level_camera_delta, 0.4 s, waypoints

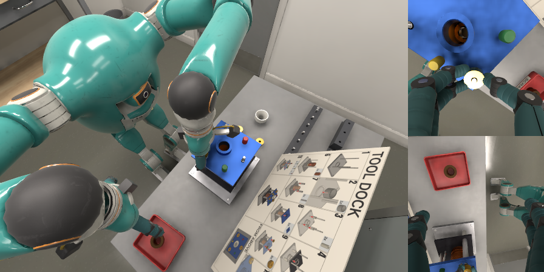R -174 408 50, -12 99 10, -78 -16 61, 126, tips 0 -75 146, 12 74 146, -12 74 147. L -29 455 187, 1 100 1, -3 1 -100, 16, tips 0 17 145, 12 -17 146, -12 -16 146. Base. Camera 634, -5 88 47, 100 6 0

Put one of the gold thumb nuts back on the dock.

R500500500t500501500i500500500m500500500 L497501500500609500485t500476489i500520492m500518493 B500500500
